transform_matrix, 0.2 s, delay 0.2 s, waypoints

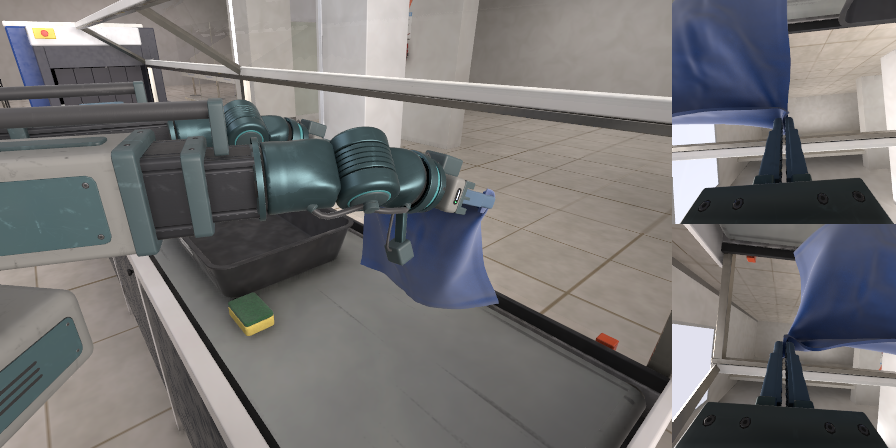R 379 -745 333, 66 -66 -36, 71 71 0, 4. L 573 -552 334, 65 -67 -35, 71 70 -1, 4. Camera -139 -611 529, 90 13 -42, 13 -99 -1
right matrix: -0.256 0.709 0.657 0.379 0.251 0.705 -0.663 -0.745 -0.934 -0.005 -0.358 0.333; gripper: 0.004
left matrix: -0.254 0.713 0.654 0.573 0.248 0.702 -0.668 -0.552 -0.935 -0.008 -0.355 0.334; gripper: 0.004

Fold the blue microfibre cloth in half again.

right matrix: -0.256 0.709 0.657 0.383 0.250 0.706 -0.663 -0.750 -0.934 -0.005 -0.358 0.334; gripper: 0.006
left matrix: -0.254 0.712 0.654 0.579 0.248 0.702 -0.668 -0.557 -0.935 -0.007 -0.355 0.334; gripper: 0.000
